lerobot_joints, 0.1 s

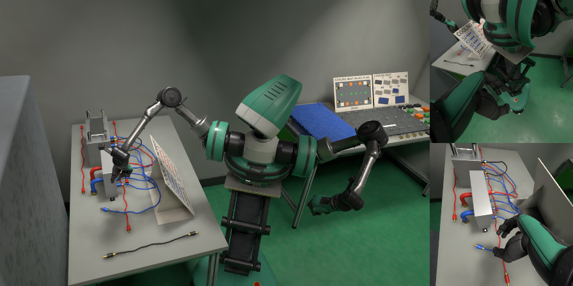R joints 5 136 -45 102 -64 71 -1, 217 -651 1056, 22 -34 -91, -96 9 -26, 28, tips 15 25 125, 24 68 125, 6 68 126, -10 40 66, -21 39 60. L joints -2 132 0 117 -20 88 94, 254 291 1143, -35 20 -92, 32 94 9, 29, tips 15 -25 124, 24 -69 125, 7 -68 125, -10 -40 66, -21 -39 60. Torso joints 321. Base. Camera 1289 -32 2093, -82 -12 -56, -19 98 8
{"right_j1.pos": 4.8, "right_j2.pos": 135.8, "right_j3.pos": -45.0, "right_j4.pos": 101.7, "right_j5.pos": -64.0, "right_j6.pos": 70.7, "right_j7.pos": -1.2, "right_grip.pos": 30, "right_thumb_x.pos": 15.2, "right_thumb_y.pos": 24.8, "right_thumb_z.pos": 124.6, "right_index_x.pos": 24.1, "right_index_y.pos": 67.9, "right_index_z.pos": 125.5, "right_middle_x.pos": 6.4, "right_middle_y.pos": 68.4, "right_middle_z.pos": 125.5, "right_ring_x.pos": -9.9, "right_ring_y.pos": 40.0, "right_ring_z.pos": 66.1, "right_little_x.pos": -21.5, "right_little_y.pos": 38.7, "right_little_z.pos": 59.5, "left_j1.pos": -2.0, "left_j2.pos": 131.9, "left_j3.pos": 0.0, "left_j4.pos": 117.4, "left_j5.pos": -20.0, "left_j6.pos": 88.0, "left_j7.pos": 94.1, "left_grip.pos": 30, "left_thumb_x.pos": 15.2, "left_thumb_y.pos": -24.9, "left_thumb_z.pos": 124.2, "left_index_x.pos": 24.1, "left_index_y.pos": -68.8, "left_index_z.pos": 124.8, "left_middle_x.pos": 6.5, "left_middle_y.pos": -68.4, "left_middle_z.pos": 125.3, "left_ring_x.pos": -9.9, "left_ring_y.pos": -40.1, "left_ring_z.pos": 66.2, "left_little_x.pos": -21.2, "left_little_y.pos": -38.9, "left_little_z.pos": 59.9, "t1.pos": 321.0, "forward.pos": 0.0, "left.pos": 0.0, "turn_left.pos": 0.0}

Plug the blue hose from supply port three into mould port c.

{"right_j1.pos": 4.0, "right_j2.pos": 134.8, "right_j3.pos": -45.0, "right_j4.pos": 101.7, "right_j5.pos": -64.7, "right_j6.pos": 69.8, "right_j7.pos": -0.5, "right_grip.pos": 29, "right_thumb_x.pos": 15.2, "right_thumb_y.pos": 24.8, "right_thumb_z.pos": 124.6, "right_index_x.pos": 24.1, "right_index_y.pos": 67.9, "right_index_z.pos": 125.5, "right_middle_x.pos": 6.3, "right_middle_y.pos": 68.3, "right_middle_z.pos": 125.6, "right_ring_x.pos": -9.9, "right_ring_y.pos": 40.7, "right_ring_z.pos": 65.7, "right_little_x.pos": -21.0, "right_little_y.pos": 38.8, "right_little_z.pos": 59.3, "left_j1.pos": -2.1, "left_j2.pos": 131.9, "left_j3.pos": 0.0, "left_j4.pos": 117.4, "left_j5.pos": -20.0, "left_j6.pos": 87.9, "left_j7.pos": 94.1, "left_grip.pos": 30, "left_thumb_x.pos": 15.2, "left_thumb_y.pos": -24.7, "left_thumb_z.pos": 124.2, "left_index_x.pos": 24.3, "left_index_y.pos": -68.6, "left_index_z.pos": 124.9, "left_middle_x.pos": 6.5, "left_middle_y.pos": -69.1, "left_middle_z.pos": 125.4, "left_ring_x.pos": -10.0, "left_ring_y.pos": -40.1, "left_ring_z.pos": 66.3, "left_little_x.pos": -21.0, "left_little_y.pos": -39.5, "left_little_z.pos": 59.3, "t1.pos": 321.0, "forward.pos": 0.2, "left.pos": -0.1, "turn_left.pos": 0.0}
